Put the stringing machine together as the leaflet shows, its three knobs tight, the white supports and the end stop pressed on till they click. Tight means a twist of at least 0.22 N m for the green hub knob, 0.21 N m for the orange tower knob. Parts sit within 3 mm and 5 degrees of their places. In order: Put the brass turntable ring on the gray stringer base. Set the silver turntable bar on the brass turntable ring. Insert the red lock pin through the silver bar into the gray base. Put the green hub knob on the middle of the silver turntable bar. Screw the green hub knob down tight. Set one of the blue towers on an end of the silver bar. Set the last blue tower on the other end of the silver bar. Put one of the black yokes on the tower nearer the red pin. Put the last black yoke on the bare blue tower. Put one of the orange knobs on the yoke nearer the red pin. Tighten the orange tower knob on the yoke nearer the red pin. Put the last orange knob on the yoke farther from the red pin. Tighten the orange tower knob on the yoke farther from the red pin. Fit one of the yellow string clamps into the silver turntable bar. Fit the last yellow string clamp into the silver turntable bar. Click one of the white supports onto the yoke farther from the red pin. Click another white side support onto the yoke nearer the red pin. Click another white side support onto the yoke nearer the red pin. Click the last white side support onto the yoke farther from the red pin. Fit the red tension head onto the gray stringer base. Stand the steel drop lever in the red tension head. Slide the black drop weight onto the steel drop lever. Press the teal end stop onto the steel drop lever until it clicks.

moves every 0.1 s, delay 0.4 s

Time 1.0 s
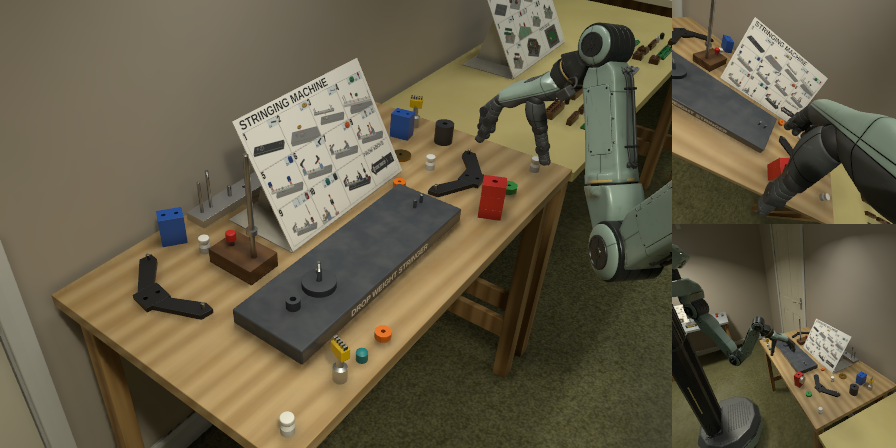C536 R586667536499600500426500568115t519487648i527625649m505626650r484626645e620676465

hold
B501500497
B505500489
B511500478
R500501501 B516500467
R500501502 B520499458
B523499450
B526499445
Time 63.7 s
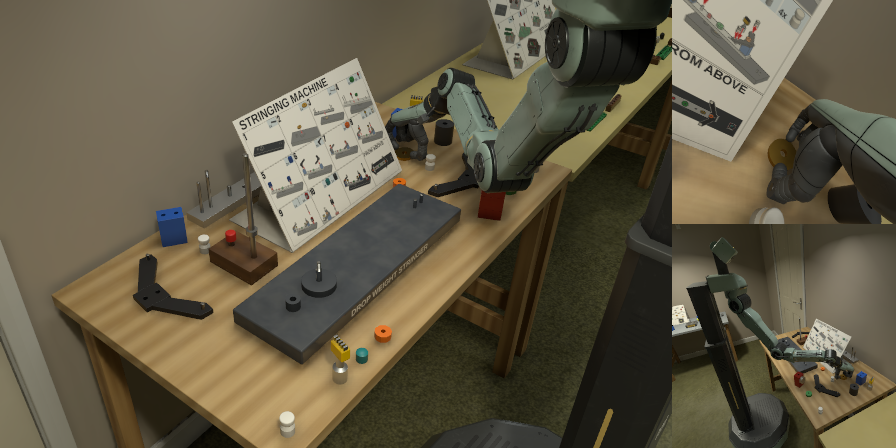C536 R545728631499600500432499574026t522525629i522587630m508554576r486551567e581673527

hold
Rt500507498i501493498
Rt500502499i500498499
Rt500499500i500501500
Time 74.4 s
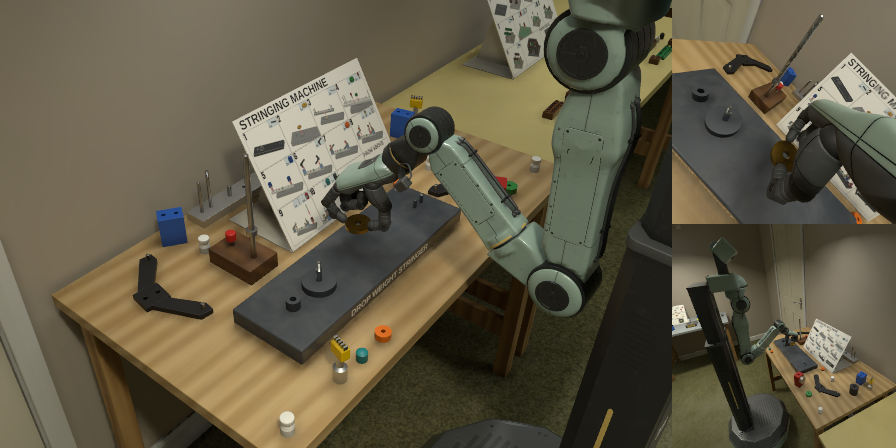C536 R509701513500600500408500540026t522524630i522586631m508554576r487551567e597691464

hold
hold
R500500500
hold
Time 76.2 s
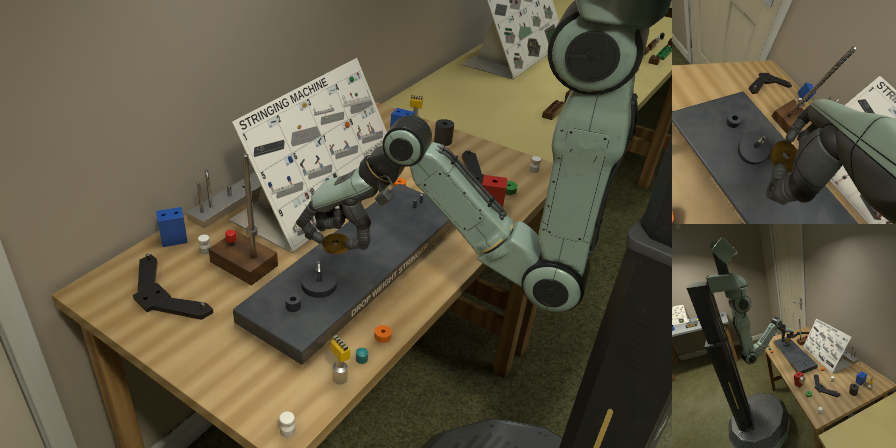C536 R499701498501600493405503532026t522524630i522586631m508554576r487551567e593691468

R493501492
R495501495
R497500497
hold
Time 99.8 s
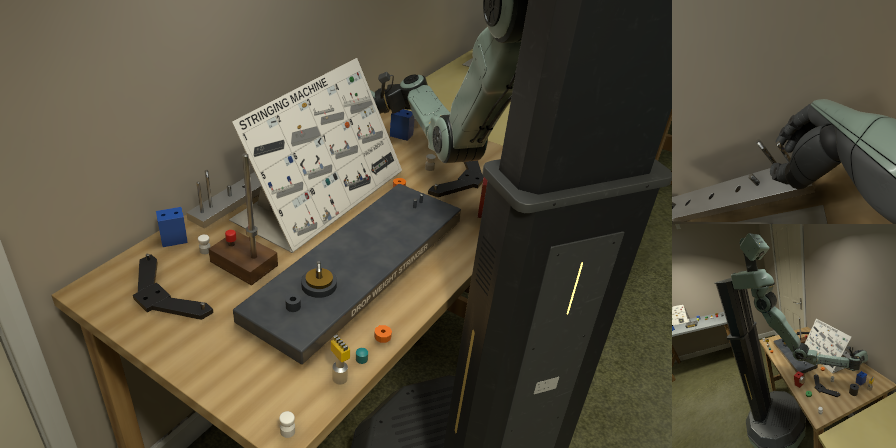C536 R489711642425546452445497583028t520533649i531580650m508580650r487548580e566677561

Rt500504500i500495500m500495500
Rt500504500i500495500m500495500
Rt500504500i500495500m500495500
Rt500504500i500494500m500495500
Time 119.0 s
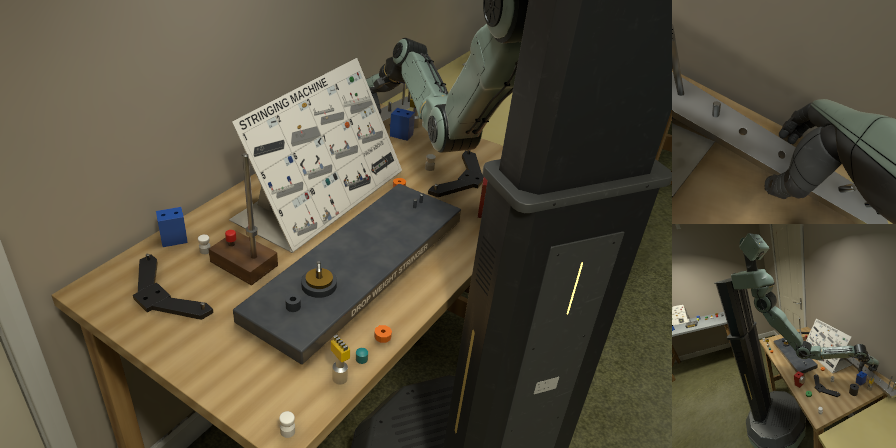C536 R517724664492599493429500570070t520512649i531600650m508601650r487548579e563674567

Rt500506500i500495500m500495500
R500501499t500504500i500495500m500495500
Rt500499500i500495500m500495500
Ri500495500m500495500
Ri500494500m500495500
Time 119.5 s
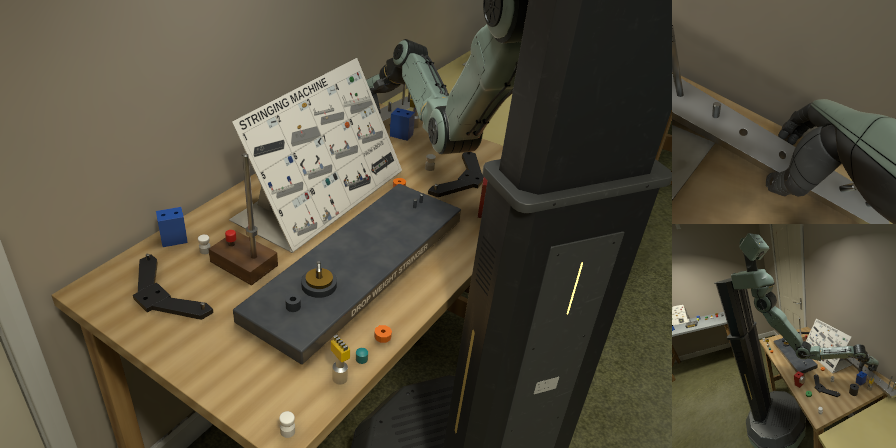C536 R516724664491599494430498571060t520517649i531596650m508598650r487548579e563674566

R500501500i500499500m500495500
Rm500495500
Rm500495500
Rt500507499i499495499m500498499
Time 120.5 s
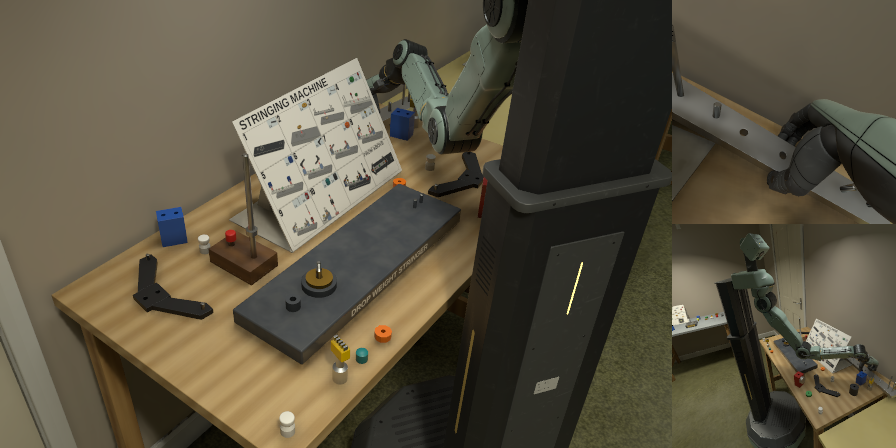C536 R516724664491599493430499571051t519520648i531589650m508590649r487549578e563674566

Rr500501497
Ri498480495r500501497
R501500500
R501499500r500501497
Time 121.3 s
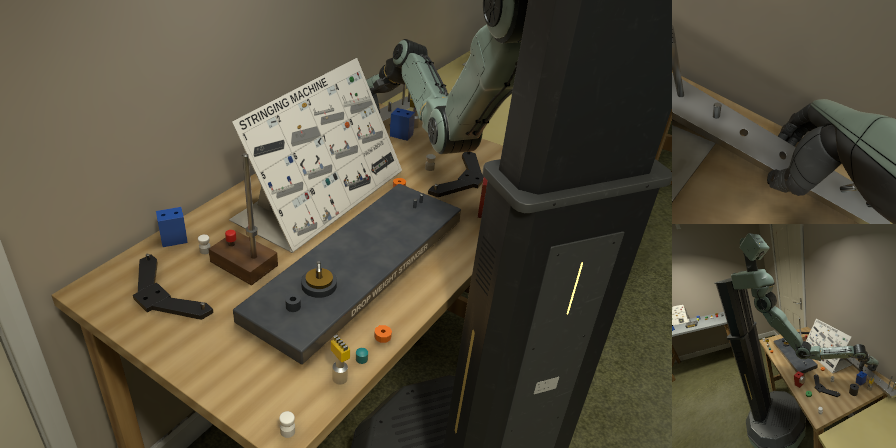C536 R516724664491599493430499571049t519520649i531589650m508589650r487549570e563674566

R499491501
R499489501
R500488501
R500489500
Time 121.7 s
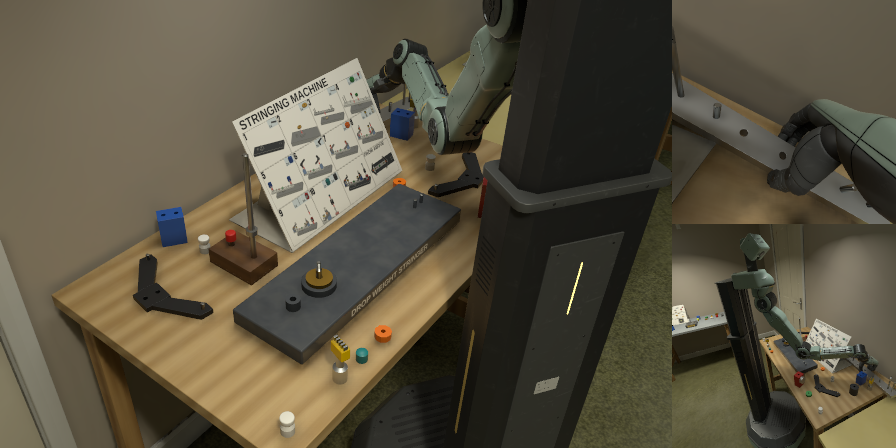C536 R517724663492599493430499571049t519520649i531589650m508589650r487552567e563675565

R501491500
R501488500
hold
hold
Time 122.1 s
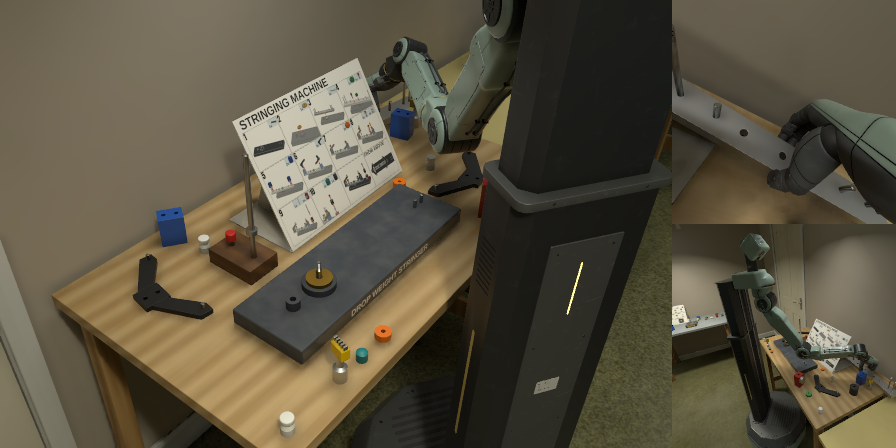C536 R516722663492599493430499571049t519520649i531589650m508589650r487552567e563674566

hold
hold
hold
hold
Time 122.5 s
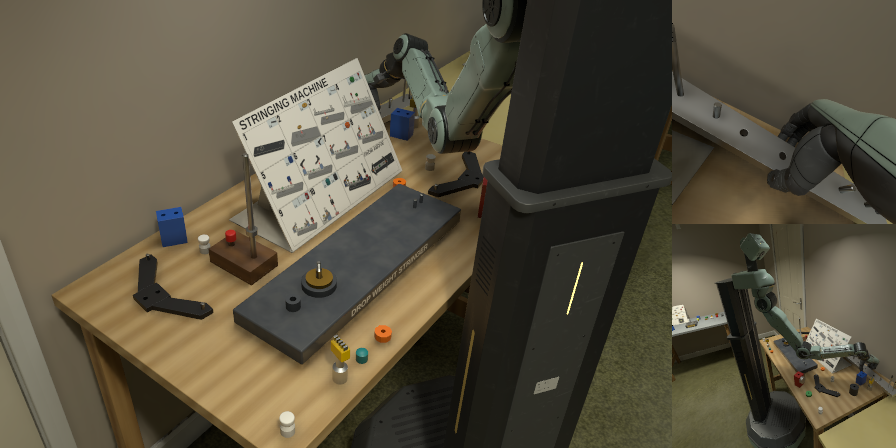C536 R516720664491599493430499571049t519520649i531588650m508589650r487552567e563674566

hold
R501493499
hold
hold
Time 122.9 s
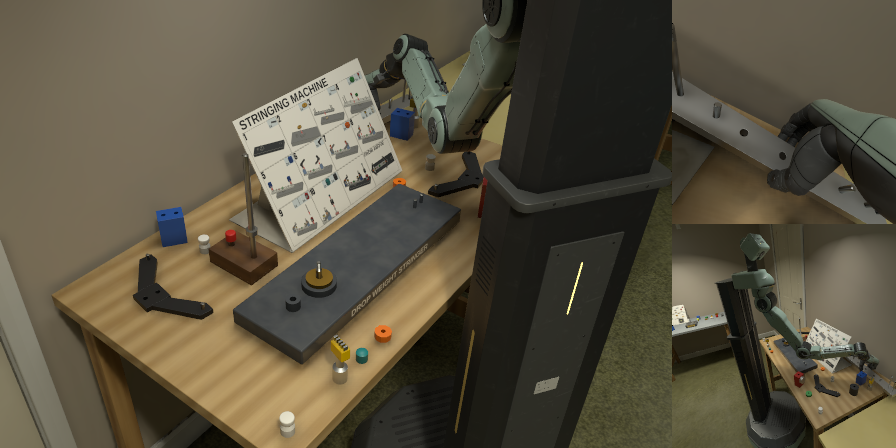C536 R516721664492599493430499571049t519520649i531588650m508589650r487552567e563674566

R500494499
hold
hold
R502493501
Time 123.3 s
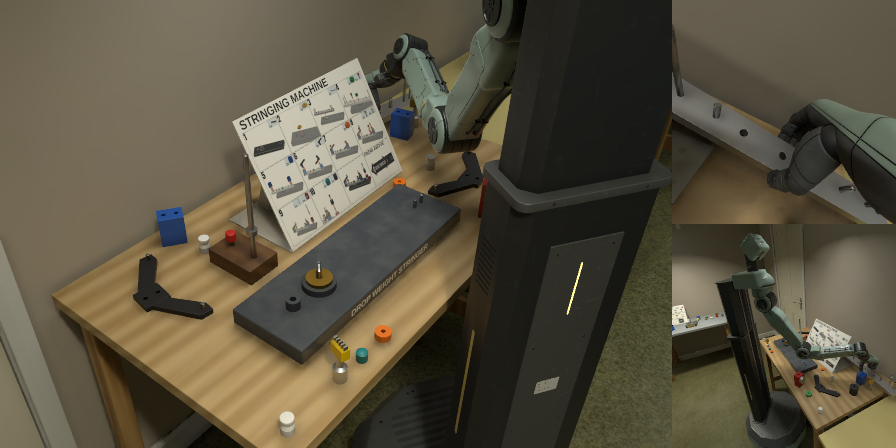C536 R517720664491599493430499571049t519520649i531588650m508589650r487552567e563674566

R504491502
R506488506
R508486509
R511483512501499500500
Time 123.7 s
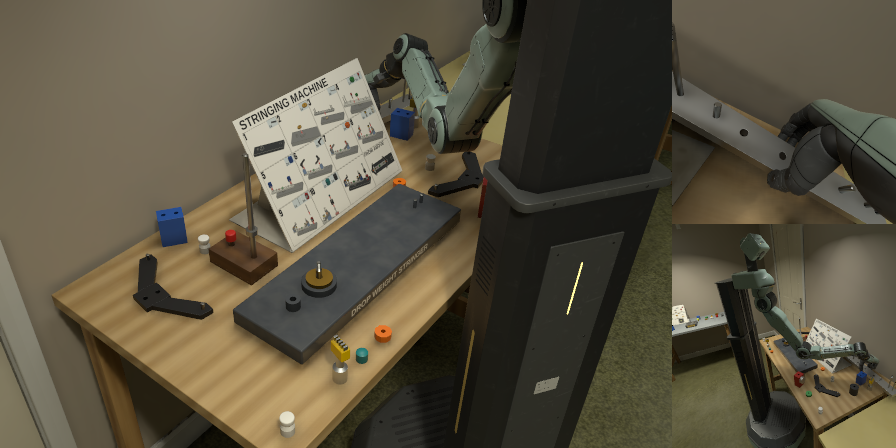C536 R517720664492599493430499571049t519520649i531588650m508589650r487552567e563674566

R513481514
R515480516
R516480517
R515480517
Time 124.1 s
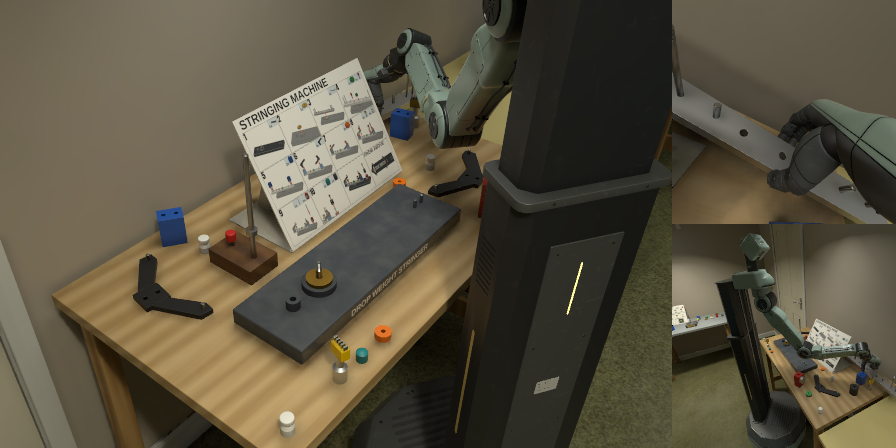C536 R520717668491599493429499571049t519520649i531588650m508589650r487552567e564672570

R515479517
R516480516500499500500
R517480515
R517481514
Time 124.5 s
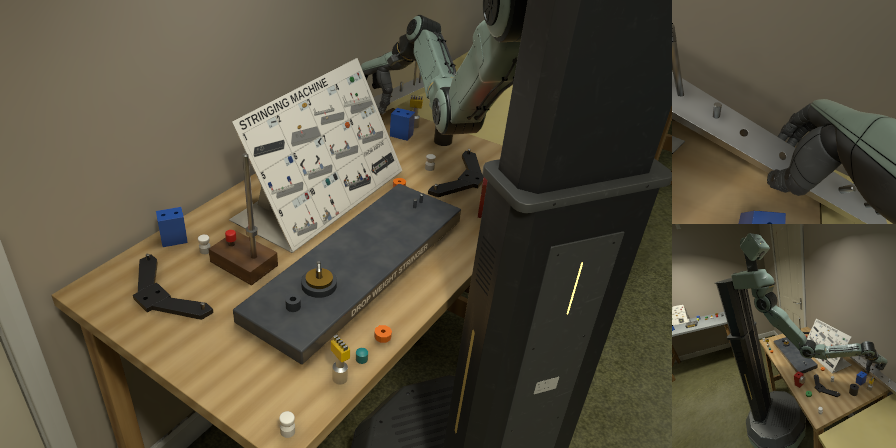C536 R526712674492599493429499570049t519520649i531588650m508589650r487552567e566668575

R517481514501499500500
R519482513
R519482513
R520482513500499500500
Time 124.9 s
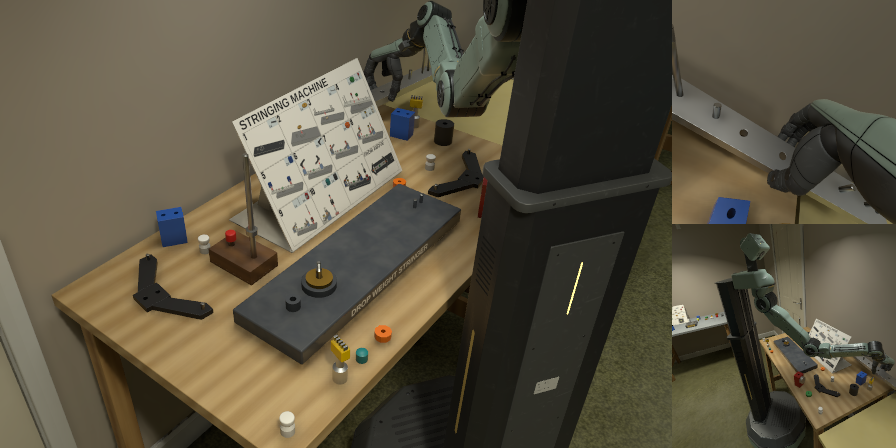C536 R532706682491599493428499570049t519520649i531588650m508589650r487552567e569662582

R520483513
R520484509
R520485505501499500500
R520487501
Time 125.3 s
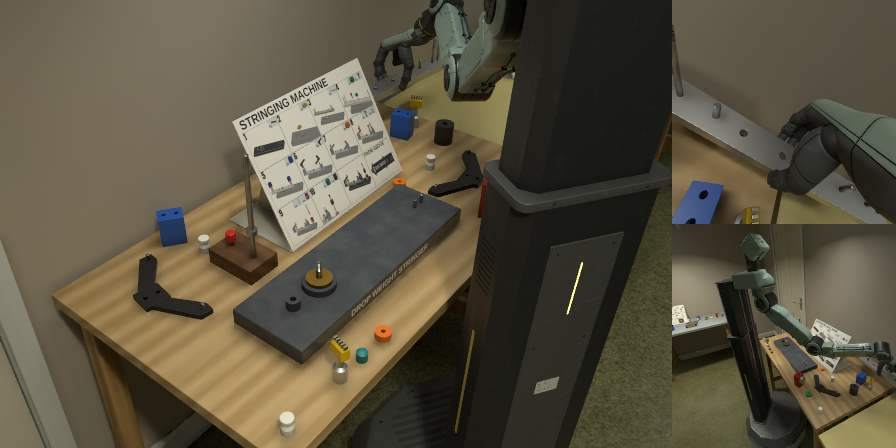C536 R540700688491599493428498569049t519520649i531588650m508589650r487552567e572655588

R521489497
R521490493
R521490489
R520491485
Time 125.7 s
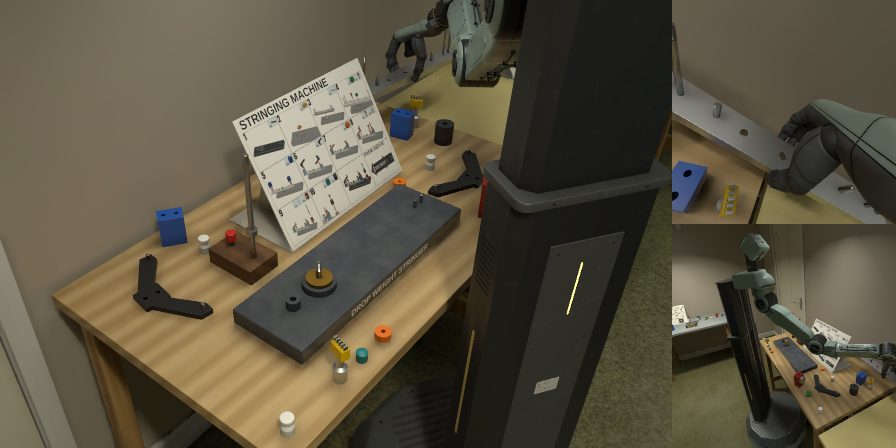C536 R550696692491599494426498568049t519520649i531588650m508589650r487552567e578649593

R520492483
R521493483
R521493483
R521493482
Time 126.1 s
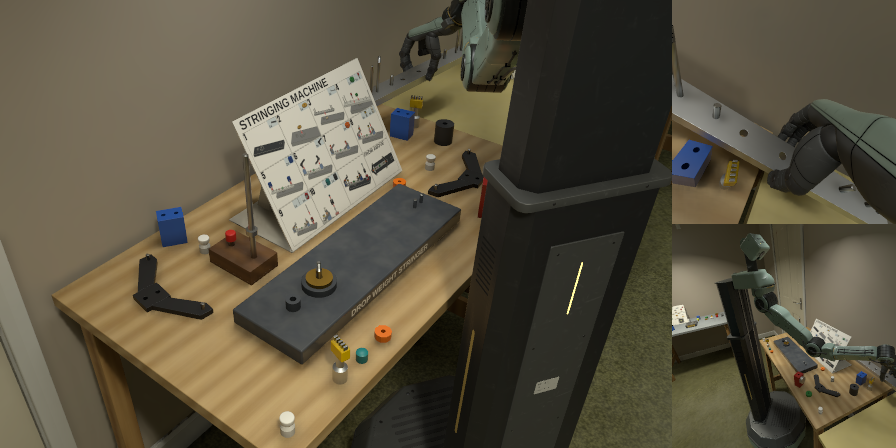C536 R559694688491599494426498568049t519520649i531588650m508589650r487552567e582653590

R521492482
R520492481
R518493480
R517494479
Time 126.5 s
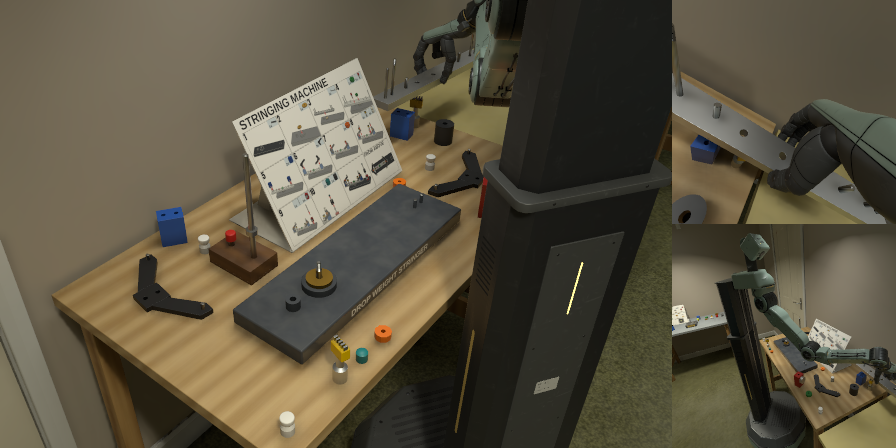C536 R568694681491599494426498568049t519520649i531588650m508589650r487552567e586658585

R517494479
R516493478
R515493477
R515493477
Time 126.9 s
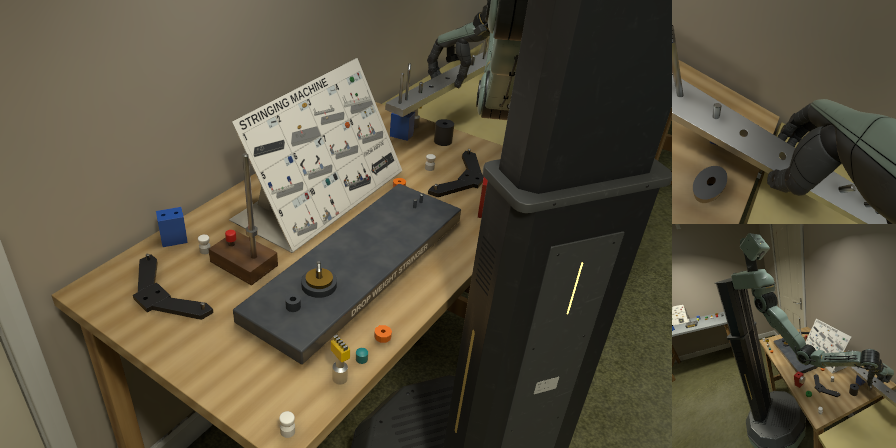C536 R576693674491599494426497568049t519520649i531588650m508589650r487552567e589662581

R514493476
R512494476
R510494476
R507494476
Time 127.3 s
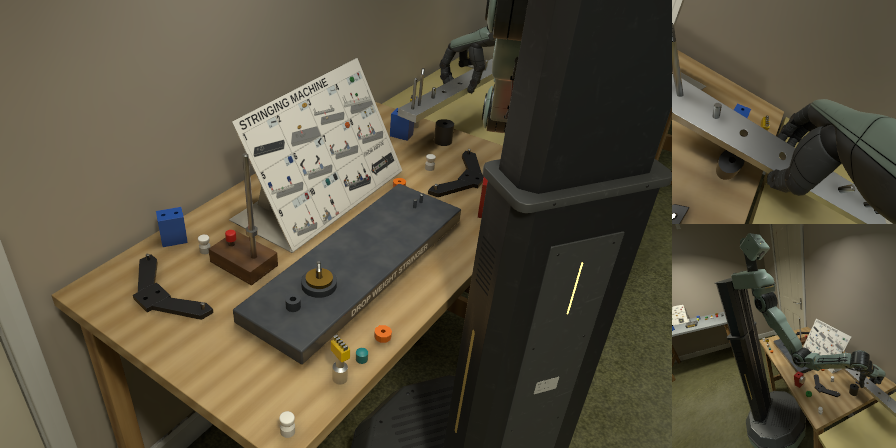C536 R584692663491599494426497568049t519520649i531588650m508589650r487552567e593668573

R502494477
R498494477
R496494476
R493494476
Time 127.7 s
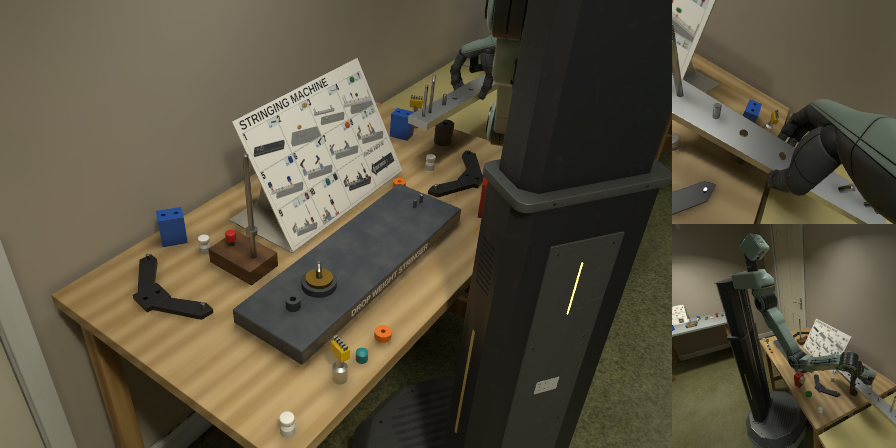C536 R588692654491599494427498568049t519520649i531588650m508589650r487552567e594672567

R490495477
R490495481
R492495484
R495495489
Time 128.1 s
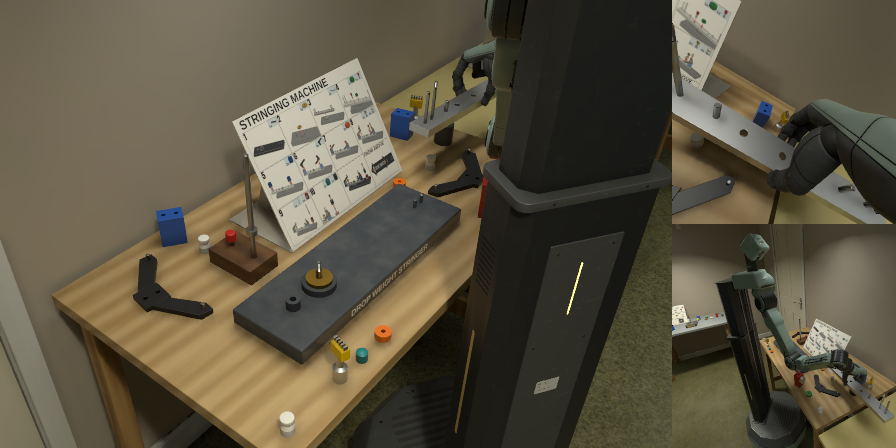C536 R587692644492599494427498568049t519520649i531588650m508589650r487552567e593676560

R497495493
hold
hold
hold
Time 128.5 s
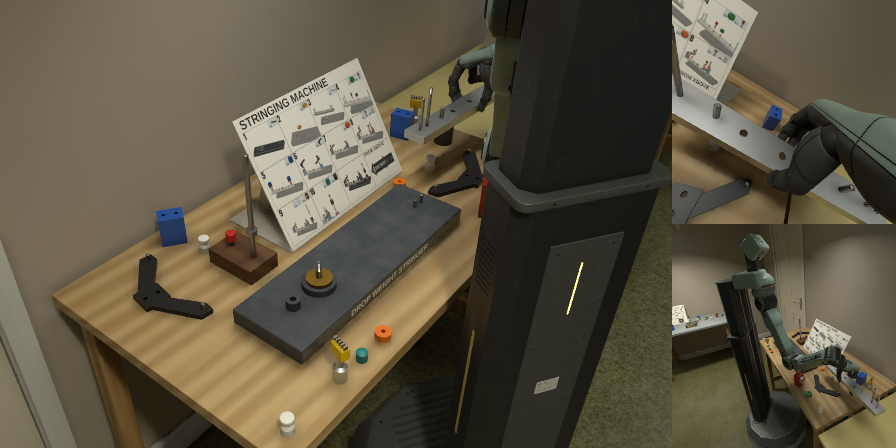C536 R583692636492599494426498568049t519520649i531588650m508589650r487552567e590681553

Rt505538490m500482493 B497500500
B487500500
B473500500
R501493496500500500500 B461500501
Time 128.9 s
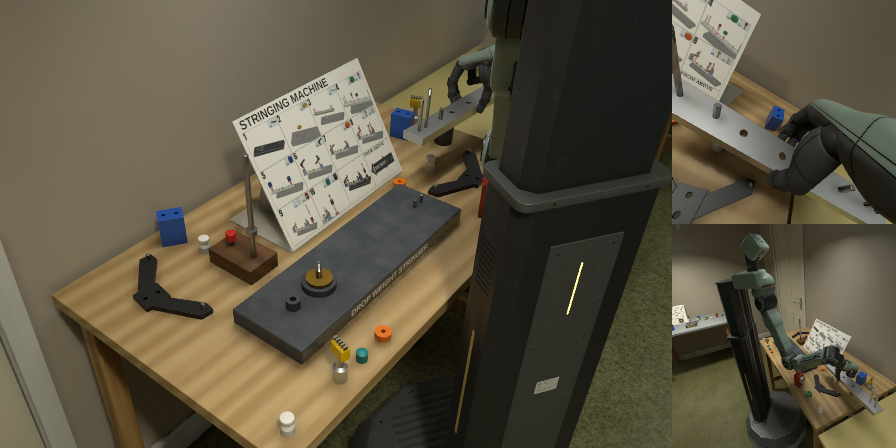C536 R583692635491599494426498568049t519520649i531588650m508589650r487552567e590681553

B454500501
B450500501
R500495499 B451500500
B456500500
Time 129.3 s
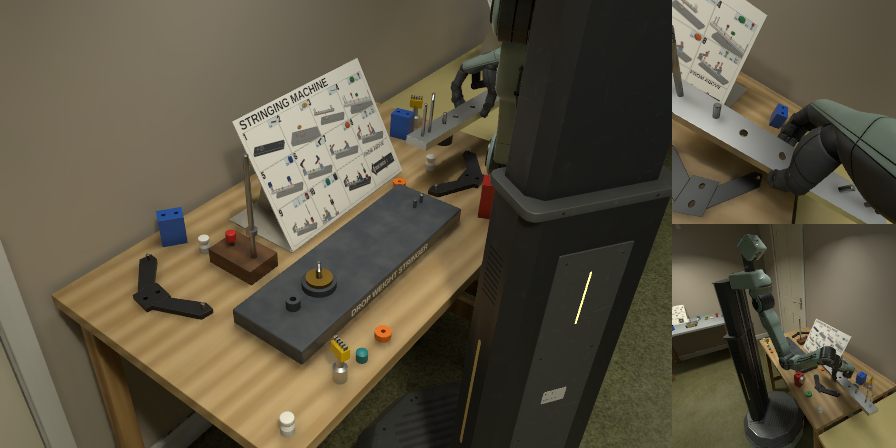C536 R586692628492599493427499568049t519520649i531588650m508589650r487552567e592681548

B466500500
B478500500
hold
hold
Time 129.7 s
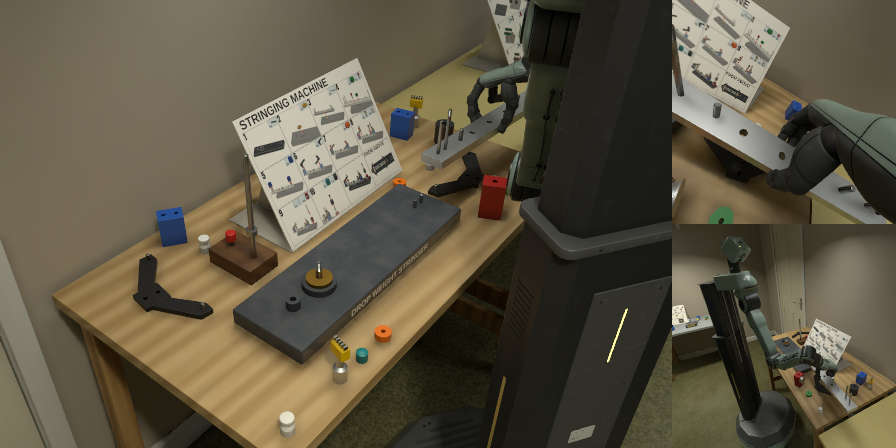C536 R593692605491599493427498568049t520520649i531588650m508588650r487552567e599681523

hold
hold
hold
hold
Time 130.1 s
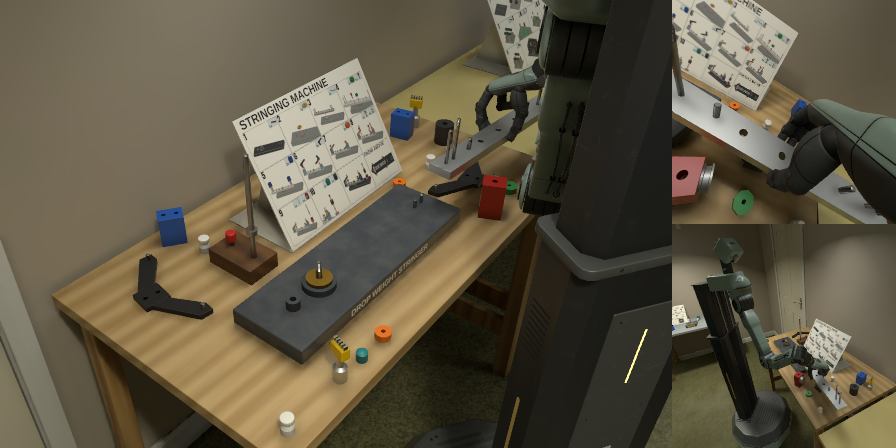C536 R595692599491599494426498568049t520520649i531588650m508588650r487552567e601681517

hold
hold
hold
Re500496500
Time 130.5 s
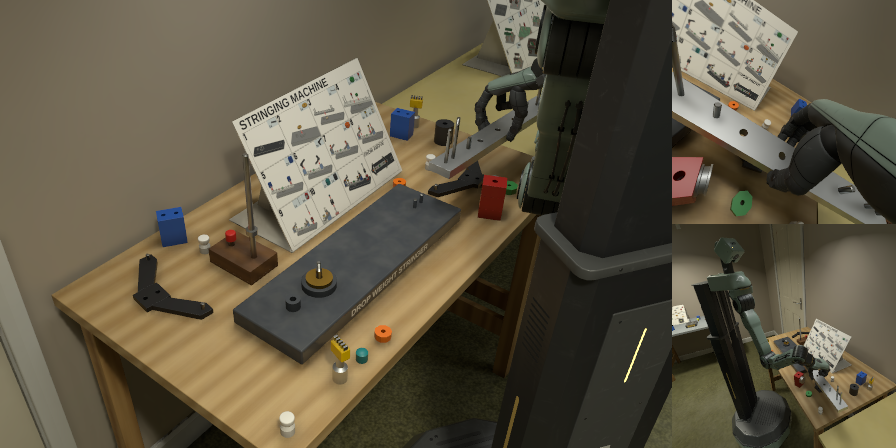C536 R595692600491599493427498568049t520520649i531588650m508588650r487552567e601681518

R500495499e499493498
Re499491497
Re499489496
Re498486495
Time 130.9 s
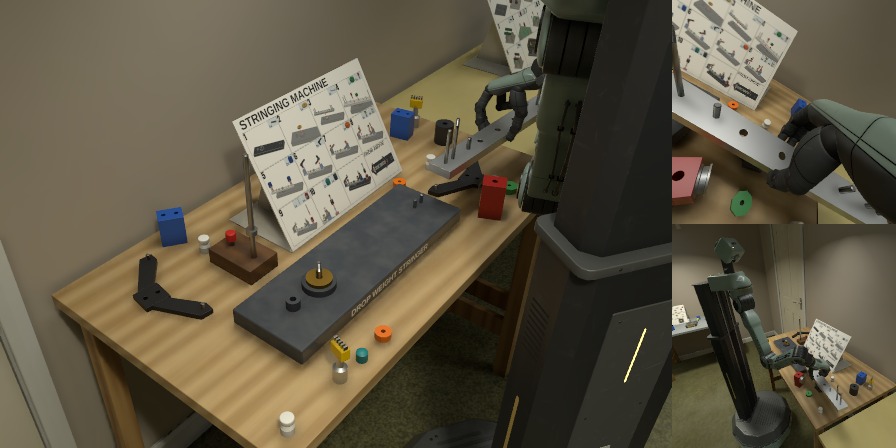C536 R595692600491599493427498568049t520520649i531588650m508588650r487552567e601681518

Re498484494
Re498483494
Re498483494
Rt503538490m499483494e498483494
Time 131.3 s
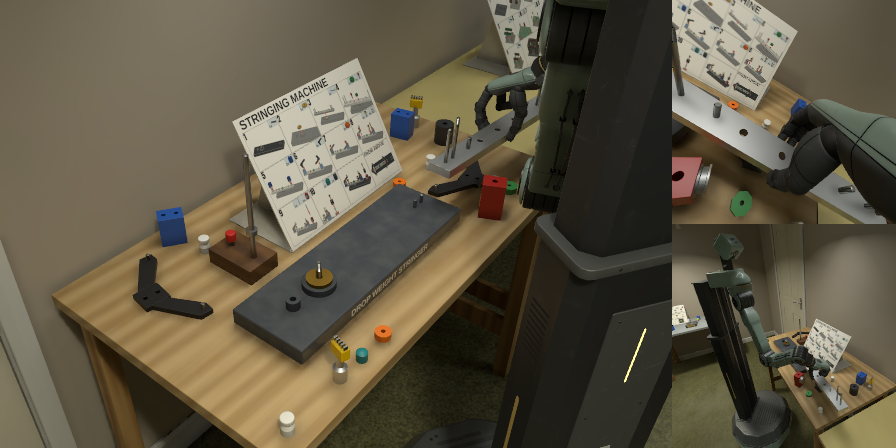C536 R595692600491599493427498568049t520520649i531588650m508588650r487552567e600676515

Re498483494
Re498483495
Re499485496
Re499487497
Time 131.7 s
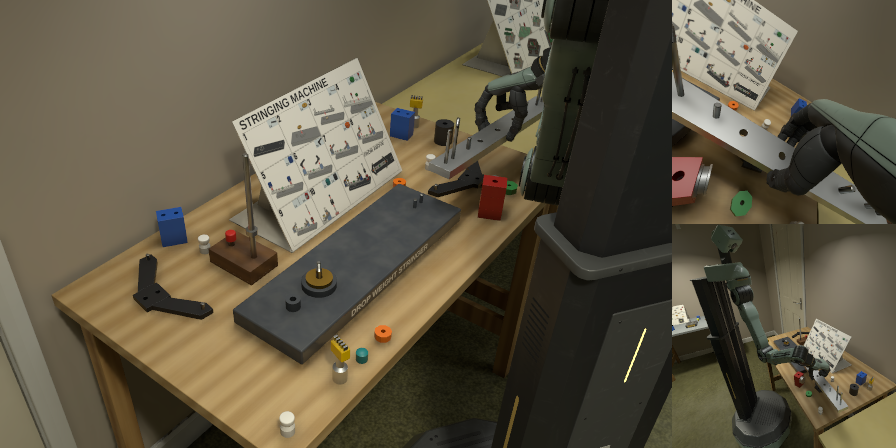C536 R595692600491599493427498568049t520520649i531588650m508588650r487552567e599669512

R500494499e499489498
Re499492498
R500493499
hold
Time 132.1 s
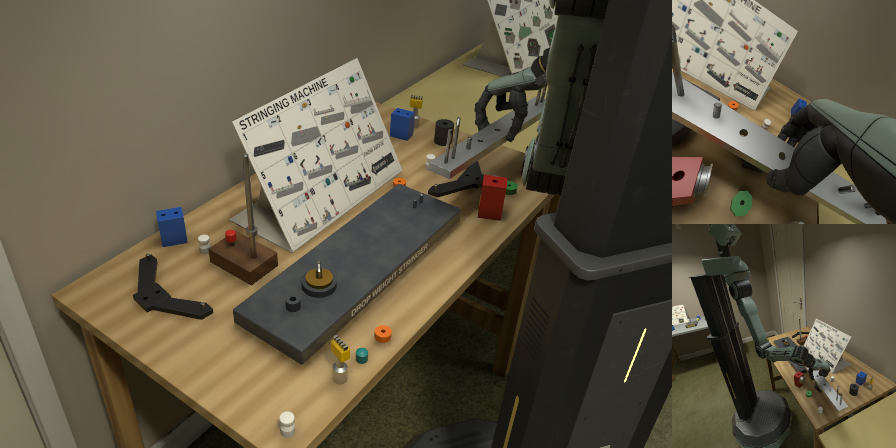C536 R595692600491599493427498568049t520520649i531588650m508588650r487552567e598663510

hold
hold
B497500500
B487500500
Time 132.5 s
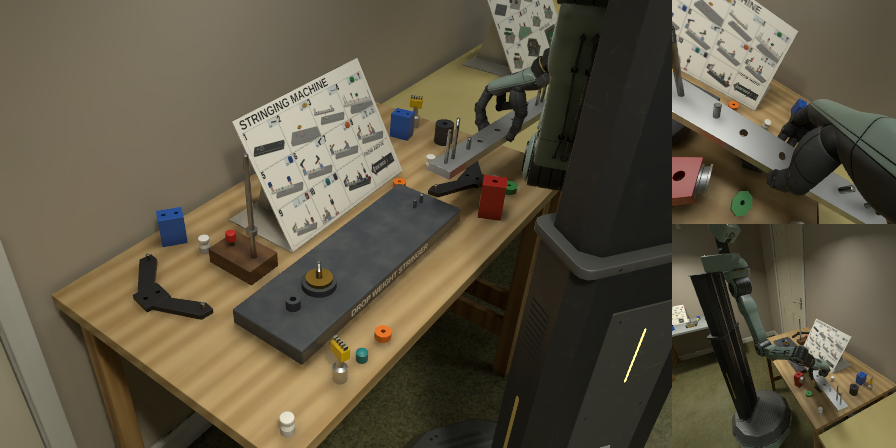C536 R595692600491599493427498568049t520520649i531588650m508588650r487552567e598660509

R501494498 B475500500
B467500500
B468500500
B479500501
hold
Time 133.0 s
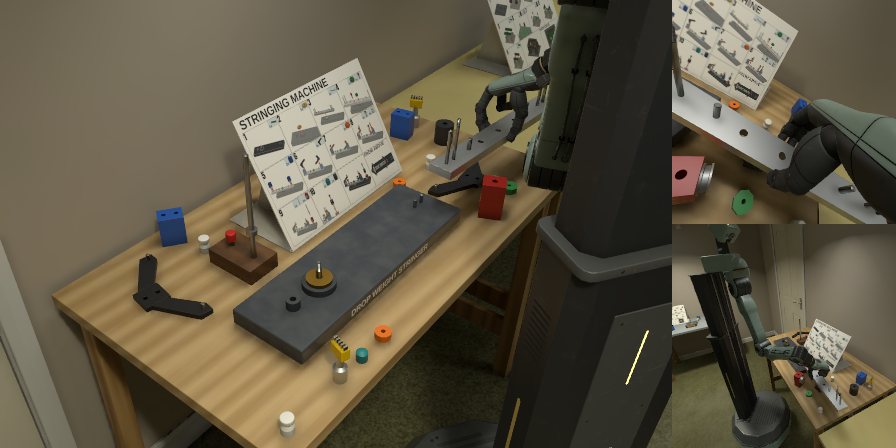C536 R596692597492599493427499568049t519520649i531588650m508589650r487552567e600660504

hold
hold
hold
hold
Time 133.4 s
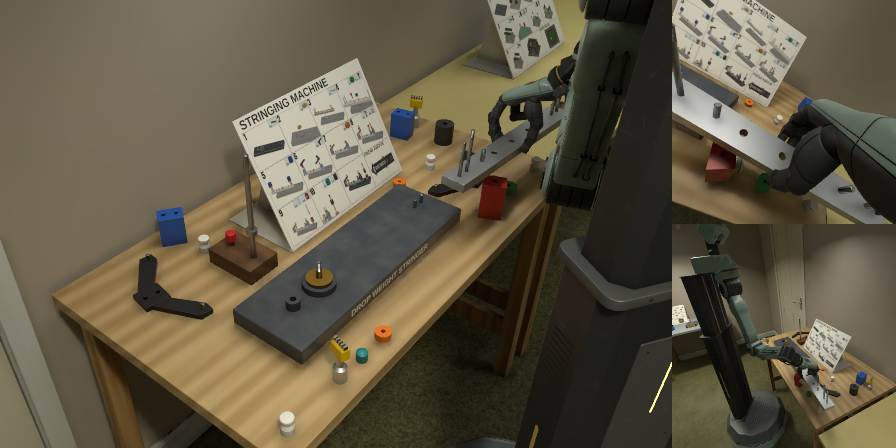C536 R600691584491599494427498568049t520520649i531588650m508588650r487552567e603660495

hold
hold
hold
R498495498
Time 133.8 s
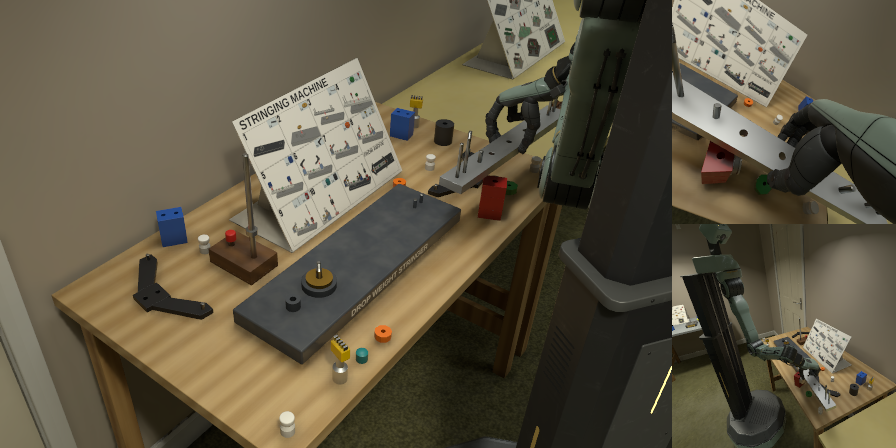C536 R599692587492599493426499568049t519520649i531588650m508589650r487552567e602660495

R496494496
R491494493
R485494492
R478495490500499500500
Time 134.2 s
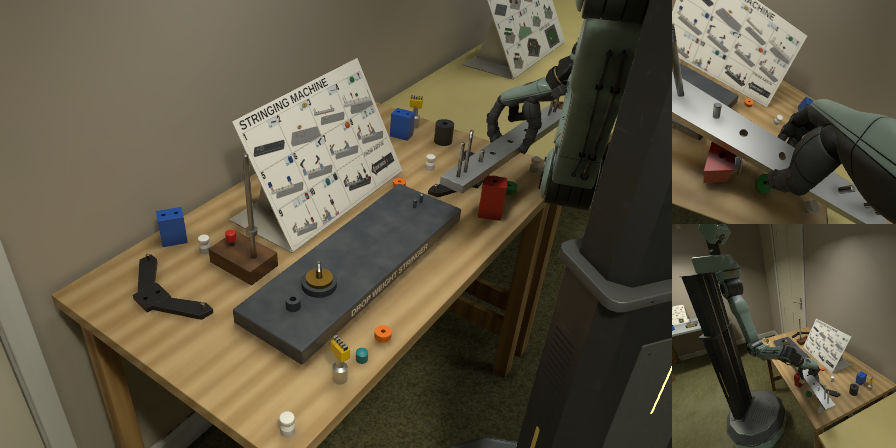C536 R599692586491599493427498568049t519520649i531588650m508588650r487552567e602660495

R475495489
R473495487500499500500t502538490i499481496
R472494487
R472495486
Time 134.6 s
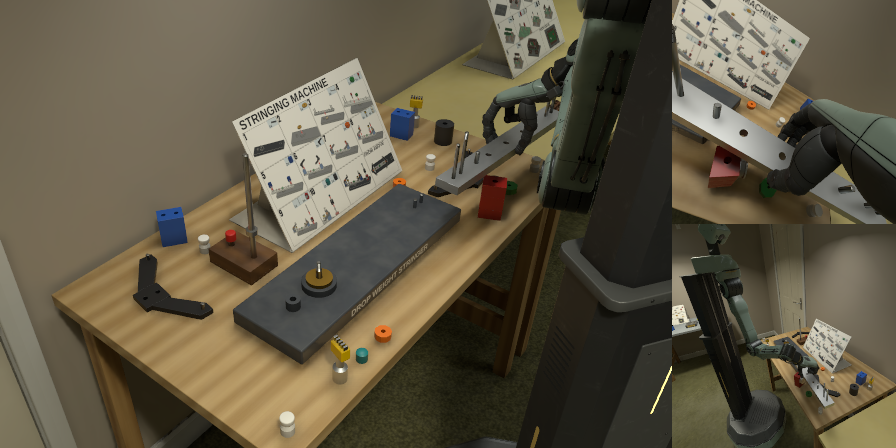C536 R594692584492599493426498568049t519520649i531588650m508588650r487552567e600662491

R472496486500499501500
R472496486
R473495487501499500500
R473495487
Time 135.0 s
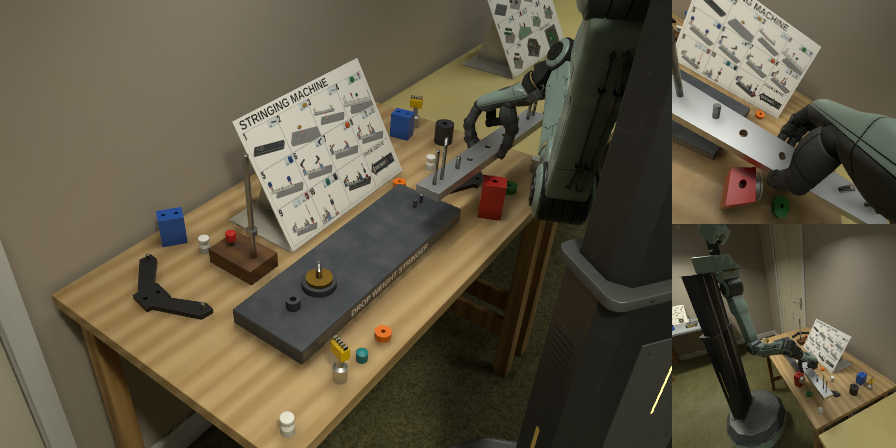C536 R582692578492599493426499567049t518520649i531588650m508589650r487552567e595664485

R473495486t505538490m499482494
R473495486500499501500
R473494486
R474493486
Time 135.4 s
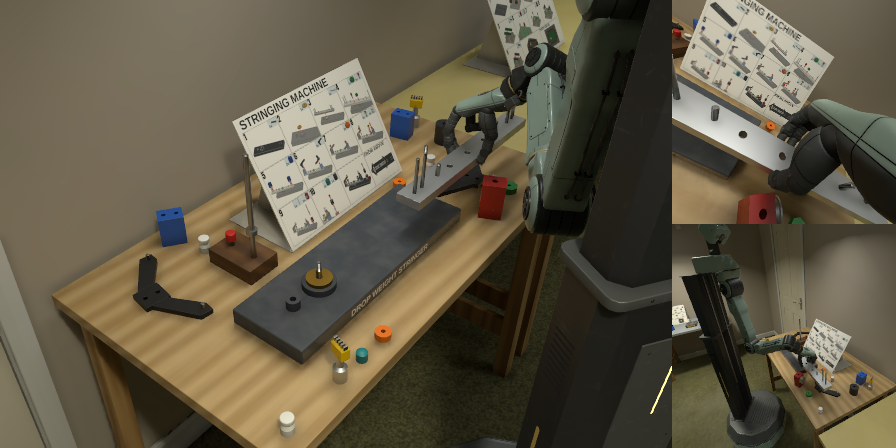C536 R571692573492599493425498566049t518520649i532588650m508589650r487552567e593665480

R475494484500499500500
R475494484
R476495484
R476495483
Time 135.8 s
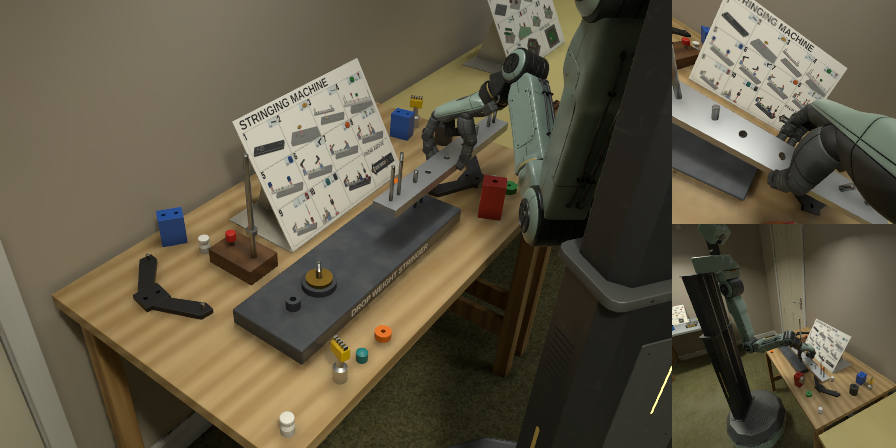C536 R558692567492599494424498565049t519520649i532588650m508589650r487552567e590666473

R476495481500499501500
R477495480
R478496480
R478496479
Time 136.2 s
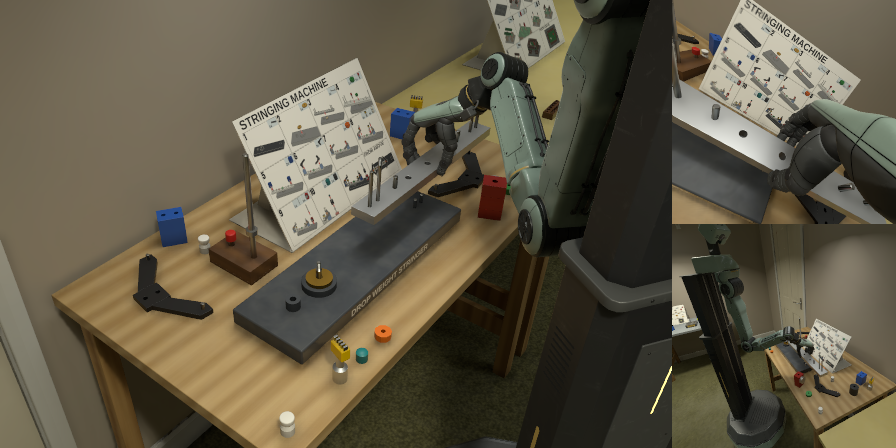C536 R548692560492600494424498565049t519520649i532588650m508589650r487552567e589666469

R479496478t506538490
R479495479
R478495479
R477495479500499501500
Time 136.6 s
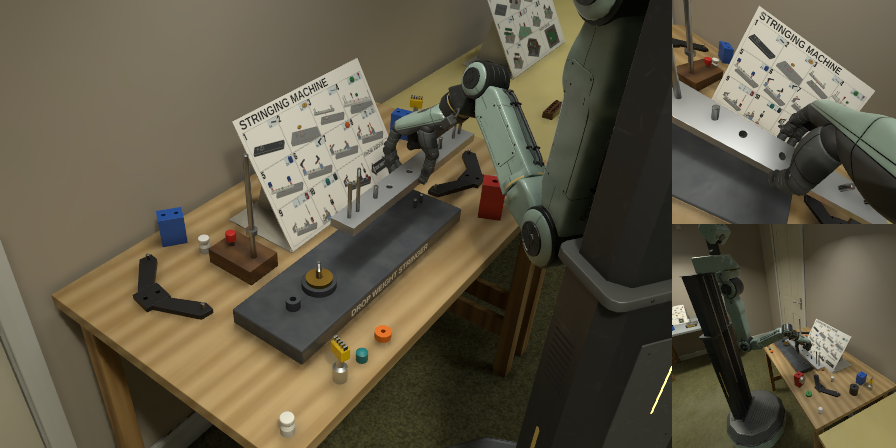C536 R537692552492599494423498564049t519520649i532588650m508589650r487552567e590667463

R478495479
R478495480
R477496480500499500500
R477496480
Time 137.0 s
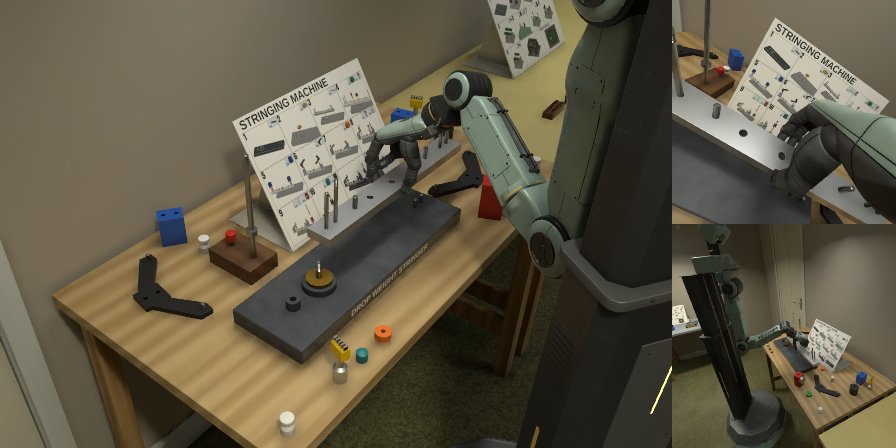C536 R528692543492599494423498564049t520520649i532588650m508588650r487552567e592667458

R477495480
R478495480
R478496480
R478496480t503538490i497481495
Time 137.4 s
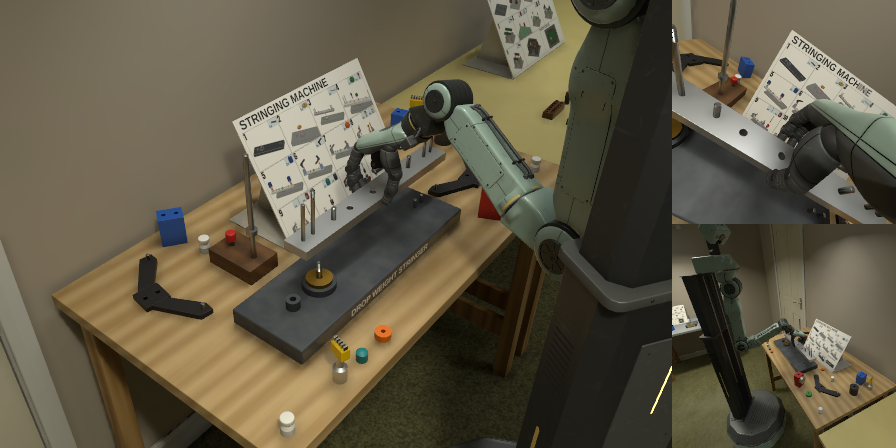C536 R517693534493600494422498563049t521520649i532588650m508588650r487552567e594666456

R479496479
R479496478499499501500
R480496477
R480496477
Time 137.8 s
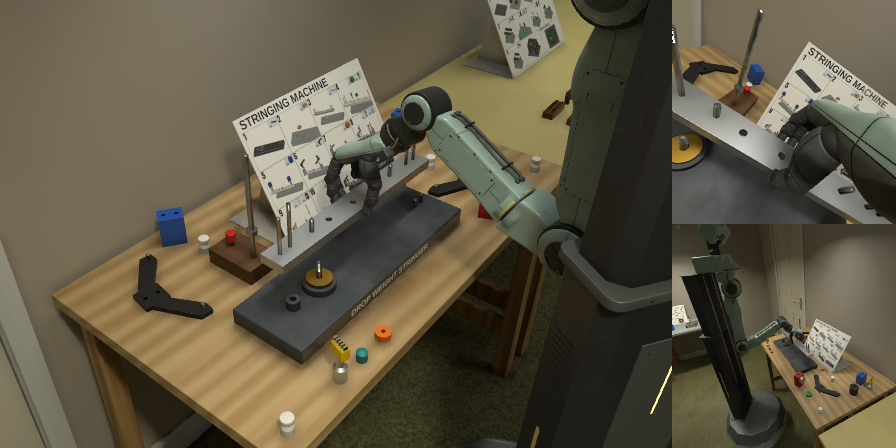C536 R507693525493600494422498563049t521520649i532588650m508588650r487552567e595666456

R480496477
R482495477
R484495478
R487495482t502538490
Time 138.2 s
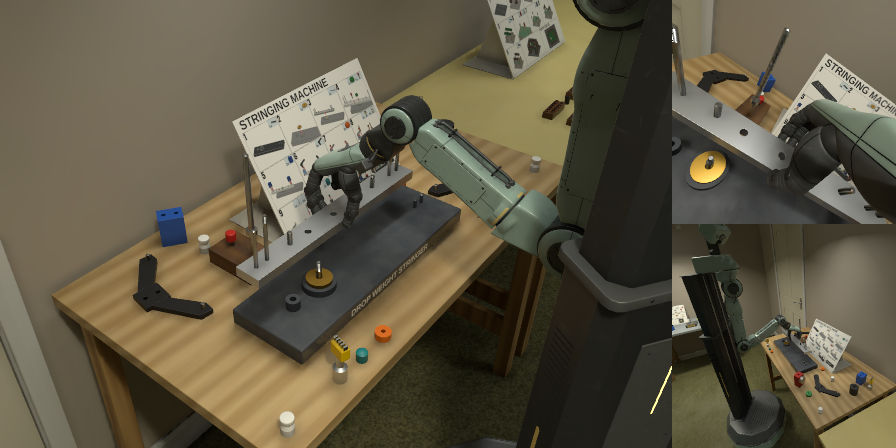C536 R497694515492599493422498562049t520520649i530588650m508588650r487552567e595666458

R490495486
R494495491
R497495495
R499495498
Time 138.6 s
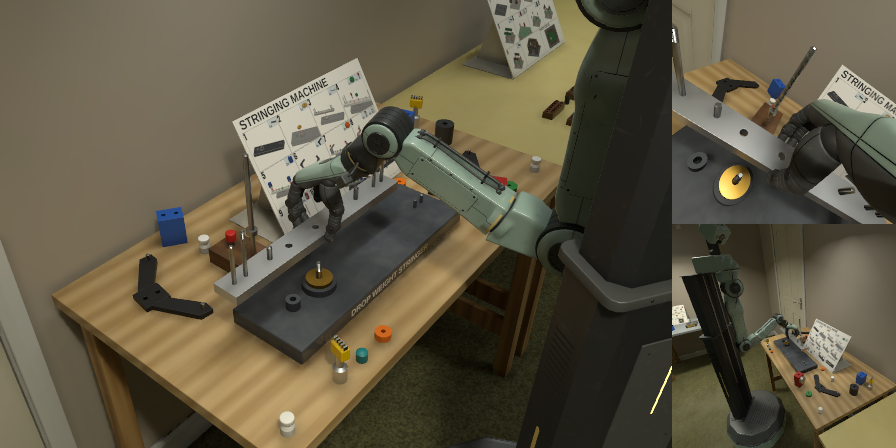C536 R489694505492599493422498562049t520520649i530588650m508588650r487552567e594667460

hold
hold
R501494500
hold
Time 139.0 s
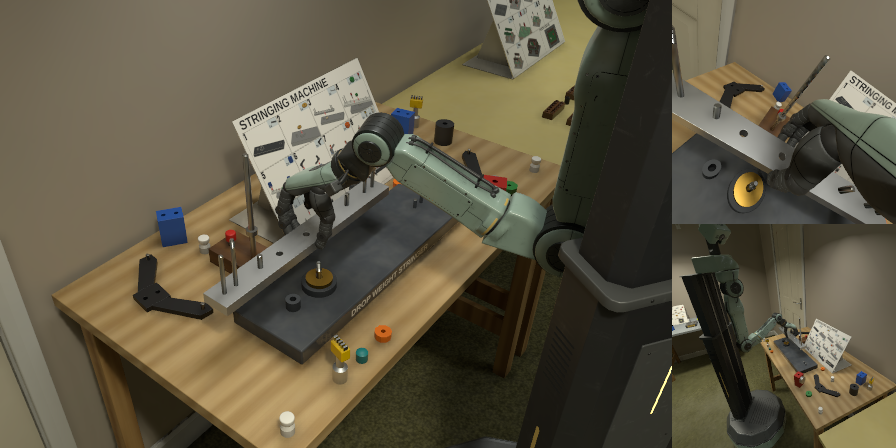C536 R486695501492599493422498562049t519520649i530588650m508588650r487552567e593667460

R501495499
R502496499
R504496497
R506496495501500500500
R507496492
